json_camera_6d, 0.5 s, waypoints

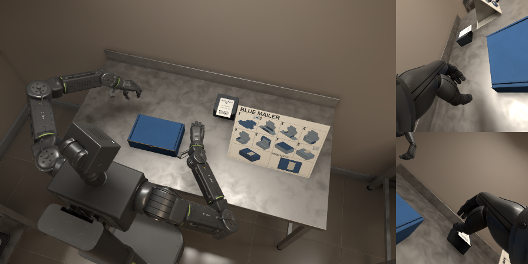R -16 -13 1476, 1 -23 97, 0 -97 -23, 18, tips 13 24 105, 17 55 105, 3 55 106, -11 56 102, -23 57 92. L -330 -179 1567, 0 50 87, -95 27 -15, 34, tips 12 -16 104, 17 -63 105, 3 -63 105, -10 -64 102, -23 -66 92. Base. Camera 1444, 0 -50 -87
{"right": {"position": [-0.016, -0.013, 1.476], "rotation": [-1.000, -0.003, 0.013, 0.000, -0.974, -0.228], "gripper": 0.018, "thumb": [0.013, 0.024, 0.105], "index": [0.017, 0.055, 0.105], "middle": [0.003, 0.055, 0.106], "ring": [-0.011, 0.056, 0.102], "little": [-0.023, 0.057, 0.092]}, "left": {"position": [-0.330, -0.179, 1.567], "rotation": [0.309, 0.822, -0.478, -0.951, 0.269, -0.151], "gripper": 0.034, "thumb": [0.012, -0.016, 0.104], "index": [0.017, -0.063, 0.105], "middle": [0.003, -0.063, 0.105], "ring": [-0.010, -0.064, 0.102], "little": [-0.023, -0.066, 0.092]}, "base": [0.000, 0.000, 0.000]}

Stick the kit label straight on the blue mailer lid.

{"right": {"position": [0.104, -0.076, 1.504], "rotation": [-0.972, -0.201, 0.123, 0.155, -0.939, -0.305], "gripper": 0.018, "thumb": [0.013, 0.025, 0.105], "index": [0.017, 0.055, 0.105], "middle": [0.003, 0.055, 0.106], "ring": [-0.010, 0.056, 0.102], "little": [-0.023, 0.056, 0.092]}, "left": {"position": [-0.331, -0.181, 1.568], "rotation": [0.317, 0.824, -0.470, -0.948, 0.275, -0.158], "gripper": 0.036, "thumb": [0.012, -0.015, 0.105], "index": [0.017, -0.063, 0.105], "middle": [0.003, -0.064, 0.105], "ring": [-0.010, -0.064, 0.102], "little": [-0.023, -0.066, 0.092]}, "base": [0.000, 0.000, 0.000]}
